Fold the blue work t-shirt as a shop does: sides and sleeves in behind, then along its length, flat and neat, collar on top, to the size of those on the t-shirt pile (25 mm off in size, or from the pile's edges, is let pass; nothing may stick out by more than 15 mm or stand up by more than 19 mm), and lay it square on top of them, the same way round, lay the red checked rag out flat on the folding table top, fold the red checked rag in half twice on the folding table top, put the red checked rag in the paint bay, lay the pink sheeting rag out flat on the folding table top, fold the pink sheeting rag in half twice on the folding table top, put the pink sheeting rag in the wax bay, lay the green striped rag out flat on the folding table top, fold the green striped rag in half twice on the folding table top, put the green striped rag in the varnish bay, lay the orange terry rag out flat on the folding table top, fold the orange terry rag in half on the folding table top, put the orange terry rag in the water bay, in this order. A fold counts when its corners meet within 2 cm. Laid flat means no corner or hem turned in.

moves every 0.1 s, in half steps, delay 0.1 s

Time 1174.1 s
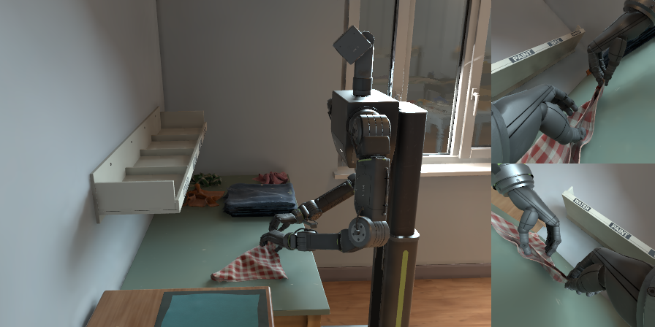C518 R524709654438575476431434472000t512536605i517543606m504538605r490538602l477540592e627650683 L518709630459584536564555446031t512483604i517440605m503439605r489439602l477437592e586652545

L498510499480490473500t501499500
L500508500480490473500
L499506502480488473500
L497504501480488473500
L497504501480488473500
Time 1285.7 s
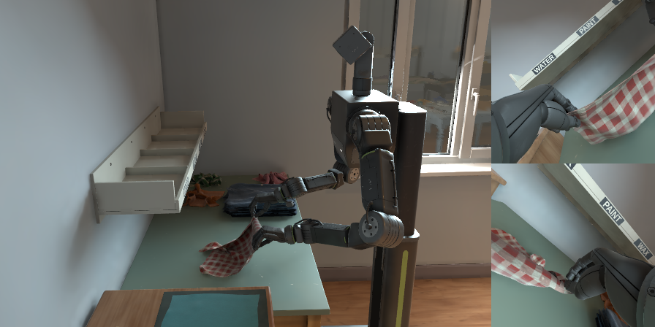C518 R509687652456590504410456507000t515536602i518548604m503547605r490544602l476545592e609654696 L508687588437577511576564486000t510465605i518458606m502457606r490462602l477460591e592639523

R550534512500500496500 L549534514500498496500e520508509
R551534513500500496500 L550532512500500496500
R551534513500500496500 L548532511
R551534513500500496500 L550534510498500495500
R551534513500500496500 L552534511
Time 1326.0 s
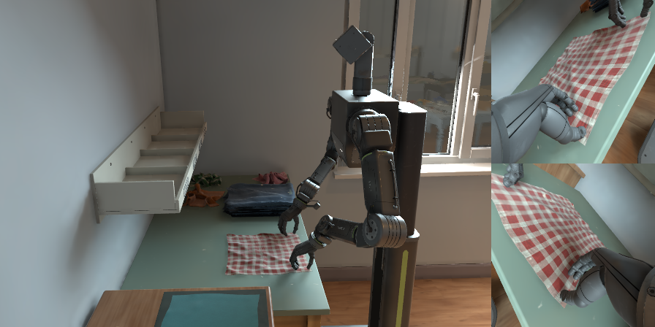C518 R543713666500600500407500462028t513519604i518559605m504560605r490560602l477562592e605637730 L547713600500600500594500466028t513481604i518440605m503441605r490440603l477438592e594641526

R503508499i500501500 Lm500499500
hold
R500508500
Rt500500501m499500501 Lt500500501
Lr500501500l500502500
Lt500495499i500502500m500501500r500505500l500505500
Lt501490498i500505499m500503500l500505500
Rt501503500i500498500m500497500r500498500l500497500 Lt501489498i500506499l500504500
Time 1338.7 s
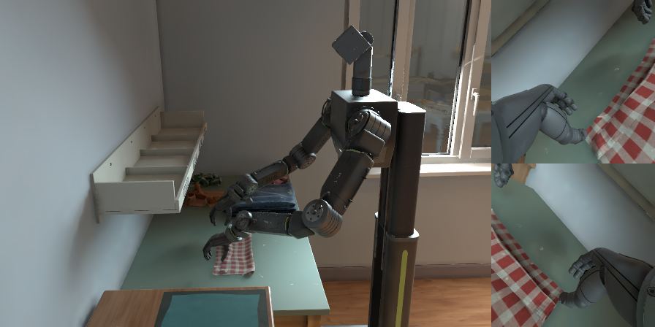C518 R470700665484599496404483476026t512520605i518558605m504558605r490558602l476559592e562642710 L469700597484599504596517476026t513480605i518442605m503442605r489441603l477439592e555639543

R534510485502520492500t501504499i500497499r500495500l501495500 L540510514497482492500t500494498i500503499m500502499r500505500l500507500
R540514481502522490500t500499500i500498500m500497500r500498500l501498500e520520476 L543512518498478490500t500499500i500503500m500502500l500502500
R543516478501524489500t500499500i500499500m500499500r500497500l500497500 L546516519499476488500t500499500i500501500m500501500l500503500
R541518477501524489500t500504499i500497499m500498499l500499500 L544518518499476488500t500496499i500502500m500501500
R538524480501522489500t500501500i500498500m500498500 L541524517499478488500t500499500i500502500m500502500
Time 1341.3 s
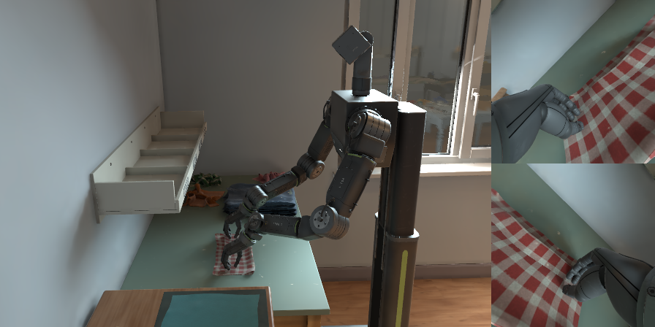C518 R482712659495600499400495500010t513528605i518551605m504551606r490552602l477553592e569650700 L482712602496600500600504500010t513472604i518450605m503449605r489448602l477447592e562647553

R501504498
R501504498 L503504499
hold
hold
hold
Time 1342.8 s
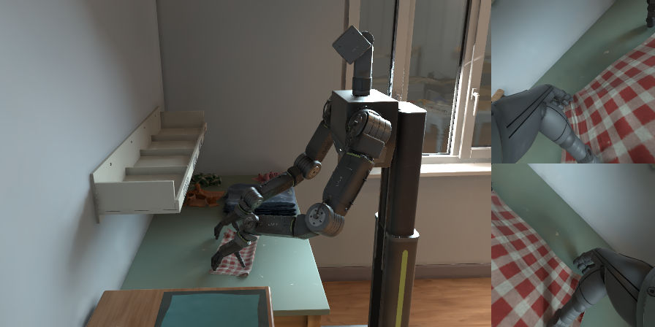C518 R477714659495600499400495500081t515480599i518588605m503588605r490585602l477584588e564649697 L477713602496600500600504500081t514524597i518410604m503408604r490413602l477416588e558646556

R482500500t498508503l500503498 L483500499t499487506i501500500m500498500r500499500l499498499
R482502500t498511505r500502500 L483500499t499481508i500504502m500506502r500504500l499500500
R484502501t499511505l500501500 L485500500t499481506i500507502m500510502
R488506501t499510504l500501500 L488504501t500481505i500507502m500509501
Rt500510504 Lt500485504r500502500l500499500
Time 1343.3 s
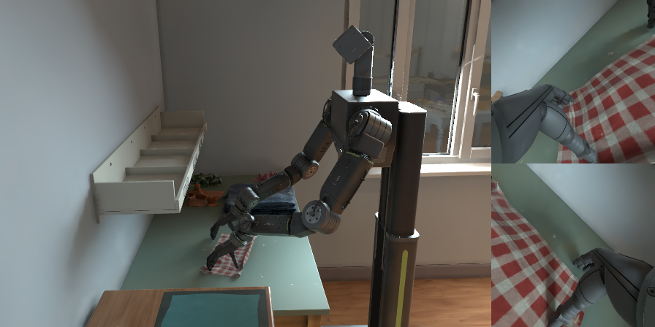C518 R473714659495600499400495500081t513484601i517586605m503589606r490589602l477587586e561648695 L474713602496600500600504499080t512508604i518416606m503414605r490415602l477418589e555645558

Rt500511504 Li500503501m500504500r500504500l500501501
Rt500512504 Lt501492502r500504500
R500504500t500513504 Lt501494501i499500500m500501500l500502501
Rt500514504 Lt501496501i500499500
Rt501514504 Lt501496501i500498499r500501500
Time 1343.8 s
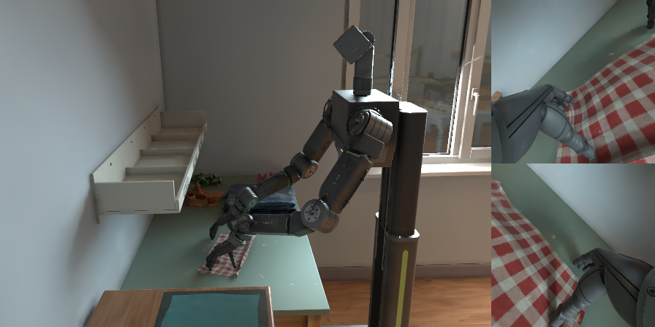C518 R473713659496600499400496500081t512488603i517587605m503589606r490589602l477587586e560647694 L473713602496600500600504500079t512508604i517418606m503416605r490419602l477420590e554645559

Lt501496501
Rt501512503 L501506498
Lt501496501
R502504501t502511503 L501504498t501496501m500499500
R502500501 L501498498i500496499
R502492501 L503490499t501496501
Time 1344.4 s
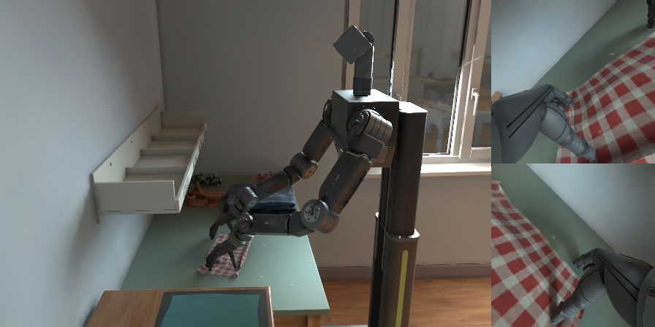C518 R473713659496600499400496500081t512494604i517587605m503589606r490589602l477587586e560647695 L473713602496600500600504499079t512508604i517418606m503415605r490420602l477419590e555645558

R502480501 L504478497
R504466502t501505501 L504466497t500498501
R505452503501498503500t500499500 L505454498501502503500t500503500i500497499m500497500r500494500l500494497
R508446506499494502500t499492498 L507448494501506503500t500504499i500496499m500496500r500491500
R510448511499490502500t499491498 L507446486501510503500l500494497
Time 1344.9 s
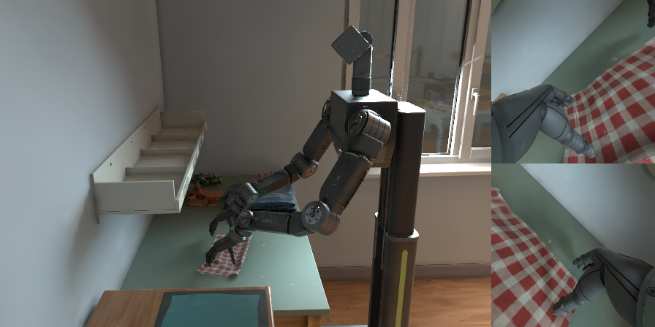C518 R473705660495600499400495498080t513496605i517587605m503589606r490589602l477587586e562647698 L473705602495600500600505498081t513508604i517414605m503412606r490413602l477414587e556644554

R510452520499484502500 L507450477499516502500
R512454526501478503500t500496499 L508454468499522502500
R515458534501474503500 L509458462499526502500
R518462537501470503500 L511462459501528503500
R520468538499468502500 L511466457501530503500
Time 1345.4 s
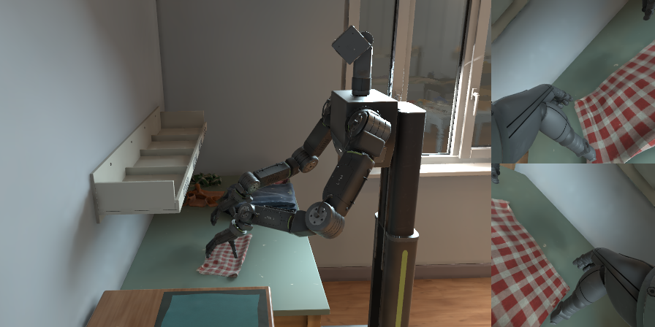C518 R475697665493600499402493484081t513490603i517587605m503589606r490589602l477587586e564644710 L475697596493600500598507484081t512509604i517412605m503411606r490411602l477412586e557640542

R521470541499466502500 L512470455501532503500
R522474539499468502500 L512474455501532503500
R518478537500470504500 L511480457501530503500
R514484531501476503500 L508484464501524503500
R511488525499482502500 L506488472501518503500
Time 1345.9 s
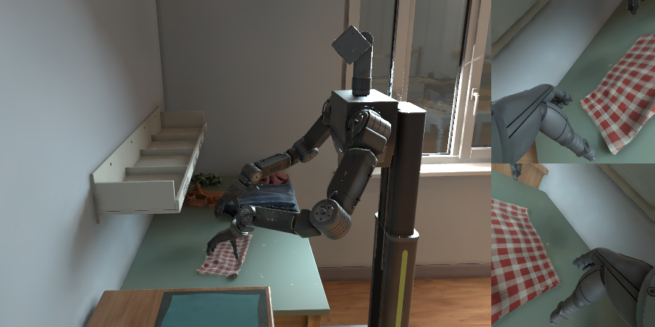C518 R479692673491600498408491462081t513490603i517587605m503589606r490589602l477587586e566636722 L477692587491600503592509462081t512509604i517412605m503411606r490411602l477412586e558633530

R508492515500488500500 L505492480502512501500
hold
hold
hold
hold
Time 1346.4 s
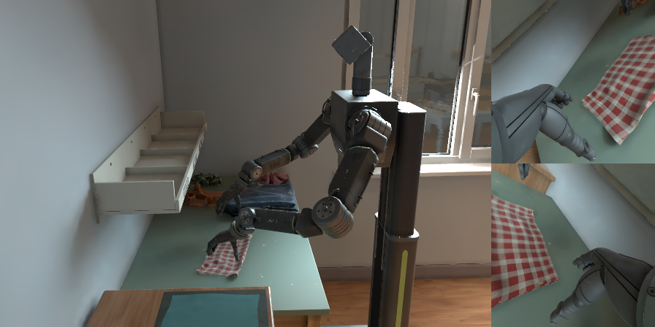C518 R479691674491600497410491458081t513490603i517587605m503589606r490589602l477587586e566634725 L477691585491600504590510458081t512509604i517412605m503411606r490411602l477412586e559631527

hold
R506500501 L506500501 B501500500
R511500501 L511500501e500496496 B504501500
R515500500 L517500501 B507501500
R520500500 L522500501 B509501499
R526500501 L528500502 B511501499
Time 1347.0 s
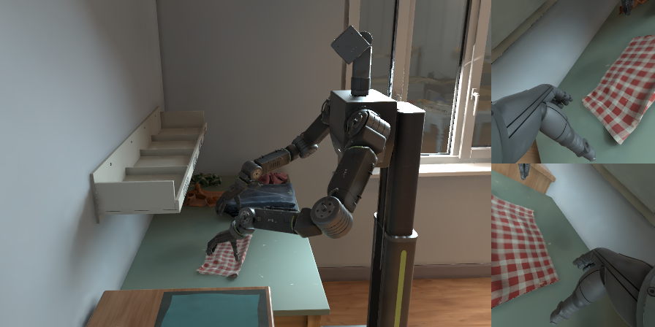C518 R479692674491600497410491458081t513490603i517587605m503589606r490589602l477587586e565634726 L476691585491600504590510458081t512509604i517412605m503411606r490411602l477412586e557631526

R533498504 L534498503 B513502499
R539498503 L539498503 B514502499
R539498503500498500500 L540500503 B515502499
R541500502 L543500502 B515502500
R539500503 L541500502 B515502500
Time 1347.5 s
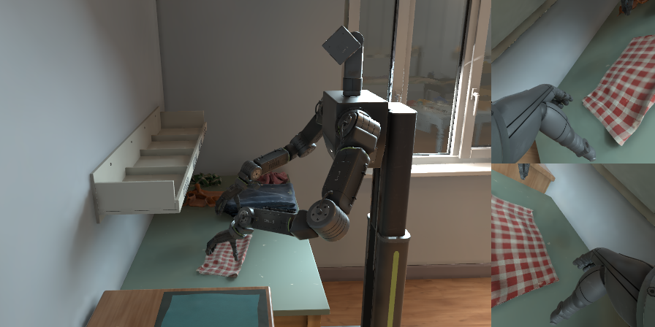C518 R479692674491600497410491458081t513490603i517587605m503589606r490589602l477587586e563634728 L476691585491600503590510458081t512509604i517412605m503411606r490411602l477412586e554631522

R539500503 L541498502 B514502499
R537498502 L539498503 B513502499
R534498503 L536498504 B512501499
R530498501 L530498503 B510501499
R523500502 L523500502 B508501499
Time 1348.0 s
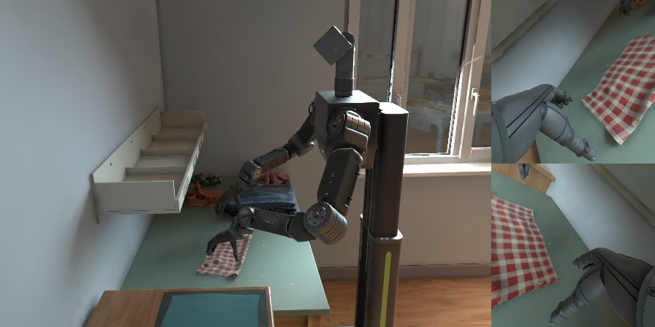C518 R479691675491600497410491458081t513490603i517587605m503589606r490589602l477587586e562633730 L477691585491600504590510458081t512509604i517412605m503411606r490411602l477412586e552632519

R518500500 L517500501 B505501500
hold
hold
hold
L502498501
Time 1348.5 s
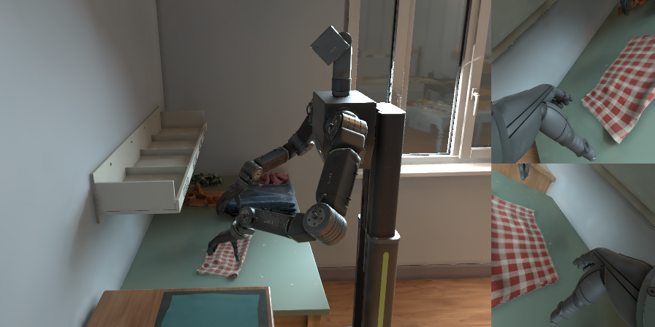C518 R480691674491600497410491458081t513490603i517587605m503589606r490589602l477587586e562633731 L477691585491600504590510458081t512509604i517412605m503411606r490411602l477412586e552632519

hold
hold
hold
hold
R504500497500496500500t500504501i500496500m500496499r500495500l500497502 L502498496500504500500t500492501i500505501m500504500r500505500l500503502
R503502495500492500500t500510501i500490500m500490499r500490500l500493504 L501500494500508500500t500487501i500511501m500509500r500510500l500507504
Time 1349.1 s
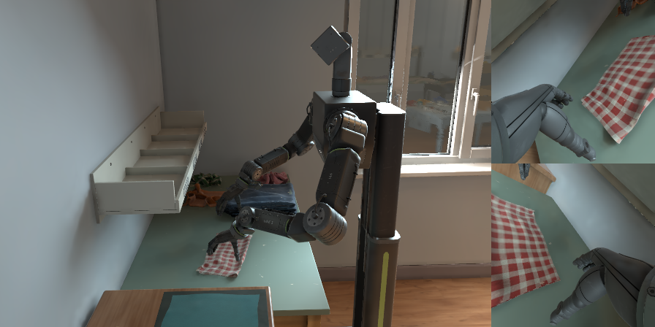C518 R480692674492600497410491458081t513491604i517586605m503588605r490588602l477587586e562633731 L477691585491600504590510457081t513508604i517413605m503412605r490412602l477413586e552632519

R502506492501484498500t500511501i500490500m500489500r500488500l500491504 L499500488498514499500t500486501i500512501m500511500r500512500l500509504
R501508487503476499500t500512500i500493499m500487500r500488500l500490504 L499502484498520499500t500489500i500510500m500511500r500512500l500510504
R501510483503470499500t500511499i500493499m500487500r500488500l500491502 L497500479496528498500t500496500i500502500m500510500r500505500l500509503
R503512479504464497500t500511500i500489500m500488500r500488500l500491501 L496500476497534496500t500497500i500502500m500505500r500505500
R504512478502460496500t500502500i500496500m500496500r500495500l500495500 L494500475497536496500i500502500m500504500
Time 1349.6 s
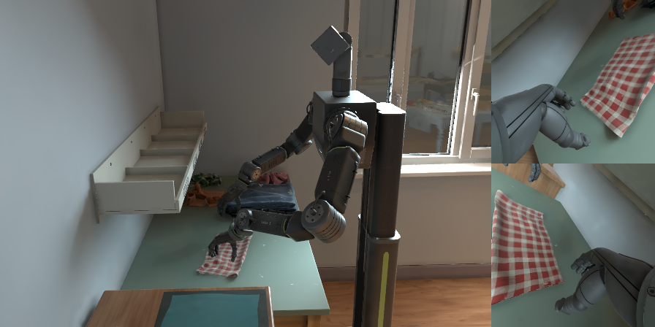C518 R480694671493600497418493443049t513509604i517571605m503569605r490569602l477572591e557630731 L477692582493600503582508444054t513493605i517426606m503428606r490426602l477427592e548626515

R506514478502458496500t500506500i500497500m500499500r500496500l500494500 L495500473497538496500
R505514480502460496500t500501500i500498500m500498500l500497500 L495500473497538496500
R505512480504460497500t500504500i500495500m500496500r500497500l500497500 L494500475497538496500i500498500
R505512480504460497500t500501500i500499500m500499500 L494500475497536496500t500495500i500501500m500502500
R505512480504458497500t500507500i500497500m500499500 L494500475497536496500t500499500i500500499m500500499
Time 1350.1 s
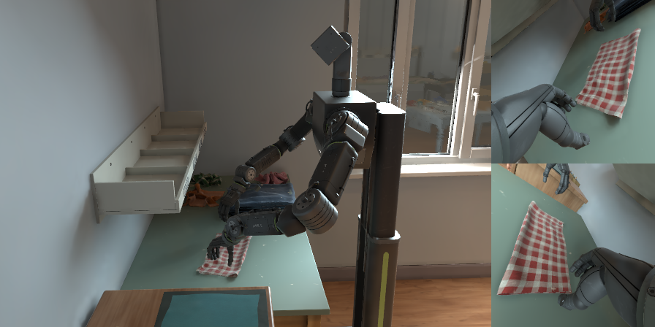C518 R481696668496600498436496423040t513512605i517565605m503565605r490565602l477567591e549627731 L475692577496600502566505425052t513492605i517427606m503429606r490429602l477428592e542617512

R506514478502458496500t500501500i500499500 L492500474496538498500i500502500
R504514478502458496500t500505500i500496500m500498500 L492500474496538498500t500502500m500499500
R505514476502458496500t500499500i500499500 L494500475497538496500i500501500
R505512476504460497500 L496500476497538496500
R506512478503464499500 L497500479499536497500
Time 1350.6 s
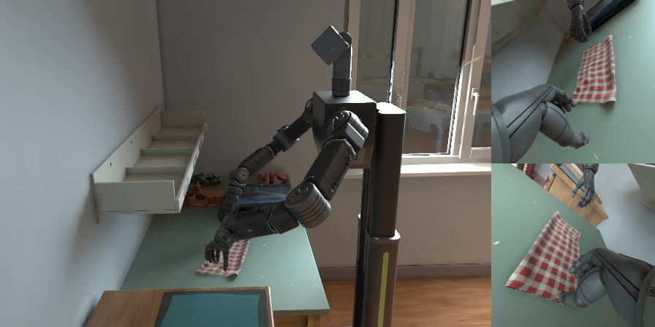C518 R481700663499600499461499408035t513516605i517563605m503564605r490564602l477566591e542627727 L474693572499600501544501410050t513491605i517429606m503429605r490429602l477428592e538615513

R504512482503468499500 L498500481498530499500
R504508486501474498500 L498500486498524499500
R504506491501482498500 L500502491498516499500
L500500496498510499500
hold
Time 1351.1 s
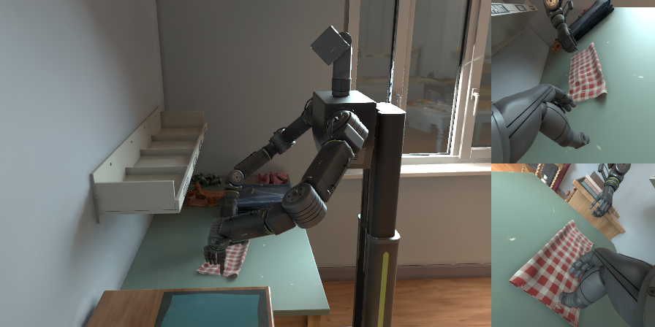C518 R482702660500600500480500402036t513515605i517563605m503564605r490564602l477566591e539628723 L473693569500600500527500404050t513492605i517429605m503429605r490429602l477428592e536616515

R502500501500498500500 L503498499
hold
hold
hold
R505502498
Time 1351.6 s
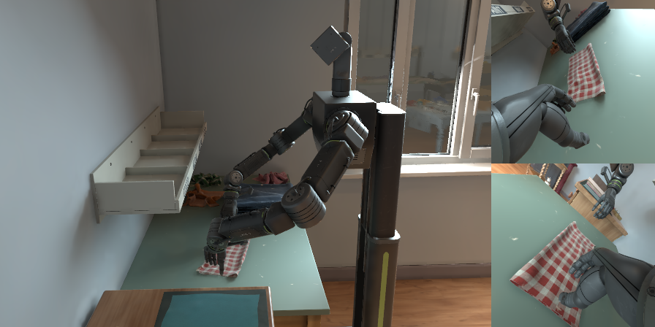C518 R482702660500600500482500402036t513515605i517563605m503564605r490564602l477566591e539628722 L473693568500600499526500403050t513492605i517429605m503429605r490429602l477428592e536616515

R506506496
R509514495
R509522495502500501500
R508530497
R505534498
